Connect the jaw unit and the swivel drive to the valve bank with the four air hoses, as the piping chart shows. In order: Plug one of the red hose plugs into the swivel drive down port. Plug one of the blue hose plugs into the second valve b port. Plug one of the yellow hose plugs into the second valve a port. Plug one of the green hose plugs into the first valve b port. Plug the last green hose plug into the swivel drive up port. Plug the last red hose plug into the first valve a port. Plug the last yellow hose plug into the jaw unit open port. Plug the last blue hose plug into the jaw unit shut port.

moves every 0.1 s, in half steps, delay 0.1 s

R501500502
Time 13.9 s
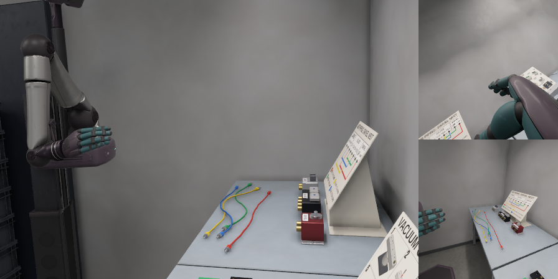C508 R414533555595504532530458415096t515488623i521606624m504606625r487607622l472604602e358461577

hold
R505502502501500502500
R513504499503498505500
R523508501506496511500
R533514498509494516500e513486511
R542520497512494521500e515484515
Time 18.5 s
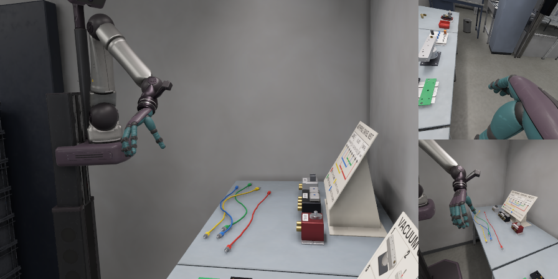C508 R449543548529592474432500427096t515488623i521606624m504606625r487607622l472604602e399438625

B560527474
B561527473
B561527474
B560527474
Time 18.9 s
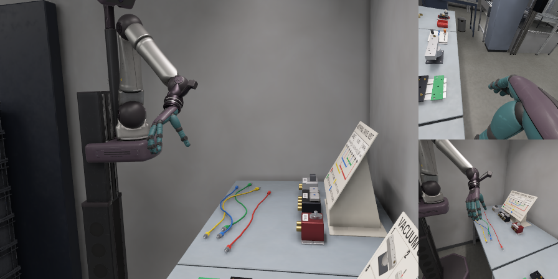C508 R469543553526592471426500432096t515488623i521606624m504606625r487607622l472604602e424438634

B557526476
B552524478
B546521480
B539518483
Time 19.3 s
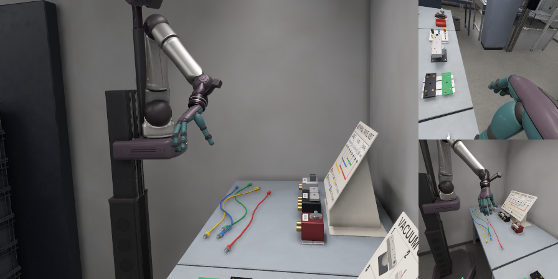C508 R487543556524592470422500438096t515488623i521606624m504606625r487607622l472604602e448438640

B531514487
B522510490
B512506494
hold
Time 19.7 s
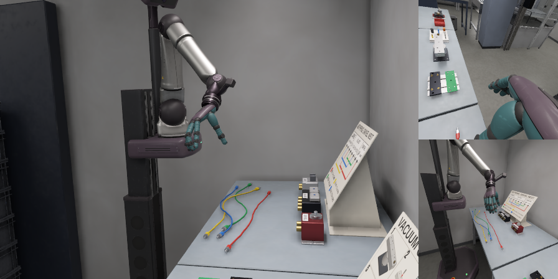C508 R496543557523592469419500441096t515488623i521606624m504606625r487607622l472604602e462438643

R494498500
hold
hold
hold
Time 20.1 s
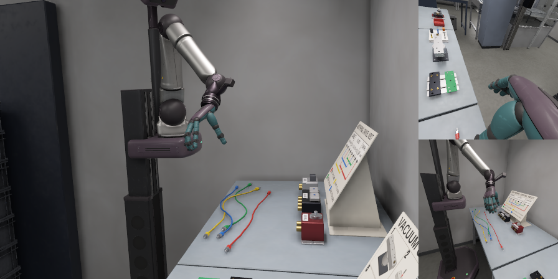C508 R495543557523592469419500441096t515488623i521606624m504606625r487607622l472604602e463438643

hold
hold
hold
R499502501
R499508501e500510500
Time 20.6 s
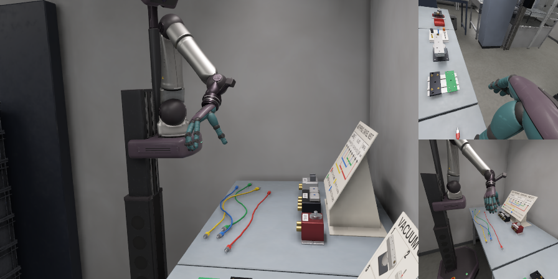C508 R495543557523592469419500441096t515488623i521606624m504606625r487607622l472604602e463438643

R499520501e500522500
R499536501e500538500
R499548501e501548499
R499560501e503554492
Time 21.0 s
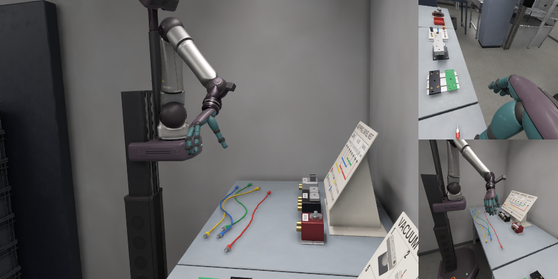C508 R495547557523592469419500441096t515488623i521606624m504606625r487607622l472604602e463441643

R500560500e503554492
R500556500e503552494
R500552500e501550499
R499546501e500550503
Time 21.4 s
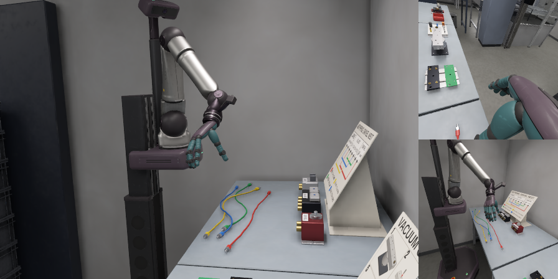C508 R495558557523592469419500441096t515488623i521606624m504606625r487607622l472604602e463450641

R499548501e499550501
R499548501e499550501
R499550501e500550500
R499550501e500550500
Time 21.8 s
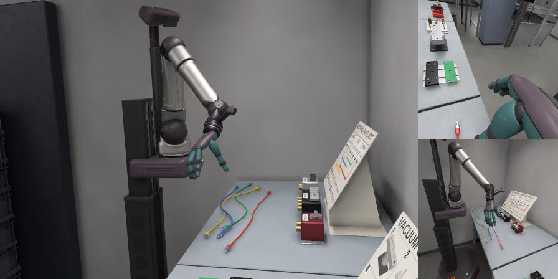C508 R495567557523592469419500441096t515488623i521606624m504606625r487607622l472604602e463459642

R499548501e499550501
R499548501e499550501
R497548500e500550500
R497548500e501550501
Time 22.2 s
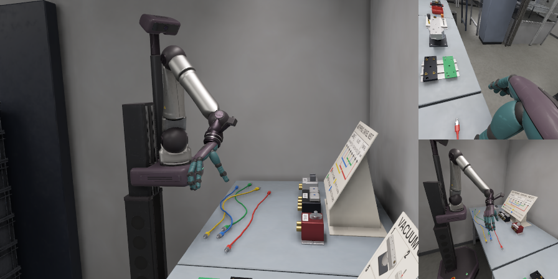C508 R495575557523592469419500441096t515488623i521606624m504606625r487607622l472604602e463468642

R500546500e500550503
R500540500e497550508
R500528500e497538508
hold
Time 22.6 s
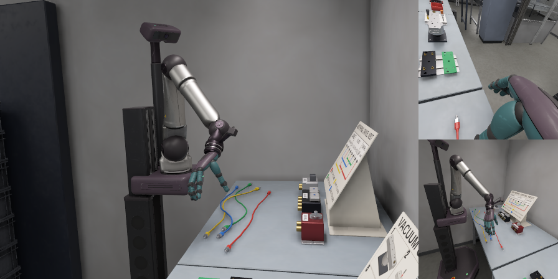C508 R495583557523592469419500441096t515488623i521606624m504606625r487607622l472604602e463477642

hold
hold
hold
E510508
E535527
